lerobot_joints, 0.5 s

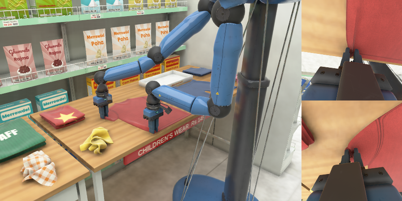R joints -13 43 34 0 -77 55, 642 -89 815, 1 0 -100, -67 -74 -1, 16. L joints -29 -6 106 0 -100 -13, 354 60 815, 0 0 -100, -68 -74 0, 16. Torso joints 721. Base. Camera 295 1164 1454, 6 -92 -40, -100 -6 -1
{"right_j1.pos": -12.7, "right_j2.pos": 42.9, "right_j3.pos": 34.2, "right_j4.pos": 0.0, "right_j5.pos": -76.7, "right_j6.pos": 55.1, "right_grip.pos": 17, "left_j1.pos": -29.5, "left_j2.pos": -6.5, "left_j3.pos": 106.1, "left_j4.pos": 0.2, "left_j5.pos": -99.7, "left_j6.pos": -13.2, "left_grip.pos": 17, "t1.pos": 721.4, "forward.pos": 0.0, "left.pos": 0.0, "turn_left.pos": 0.0}

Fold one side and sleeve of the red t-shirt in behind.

{"right_j1.pos": -12.4, "right_j2.pos": 42.0, "right_j3.pos": 35.4, "right_j4.pos": -0.1, "right_j5.pos": -77.6, "right_j6.pos": 54.9, "right_grip.pos": 6, "left_j1.pos": -30.3, "left_j2.pos": -6.8, "left_j3.pos": 106.1, "left_j4.pos": 0.2, "left_j5.pos": -99.2, "left_j6.pos": -12.3, "left_grip.pos": 6, "t1.pos": 721.1, "forward.pos": 0.1, "left.pos": 0.1, "turn_left.pos": 0.0}
